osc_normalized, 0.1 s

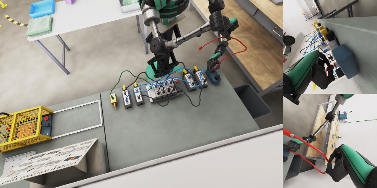R 524 -83 424, 57 36 -74, -53 85 1, 0, tips 17 38 108, 19 53 109, 7 46 62, -10 43 56, -22 42 51. L 539 -30 85, 80 -56 -22, 58 81 5, 2, tips 18 -34 106, 18 -57 108, 7 -45 62, -11 -43 56, -22 -41 51. Base. Camera 705 -821 992, -40 23 -89, 65 75 -9

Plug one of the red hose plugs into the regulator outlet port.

[0.000, 0.000, 0.000, 0.000, 0.000, 0.000, 1.00, 0.000, 0.000, 0.000, 0.000, 0.000, 0.000, 0.000, 0.000, 0.000, 0.000, 0.000, 0.000, 0.000, 0.000, 0.000, 0.000, 0.000, 0.000, 0.000, 0.000, 0.000, 1.00, 0.000, 0.000, 0.000, 0.000, 0.000, 0.000, 0.000, 0.000, 0.000, 0.000, 0.000, 0.000, 0.000, 0.000, 0.000, 0.000, 0.000, 0.000]
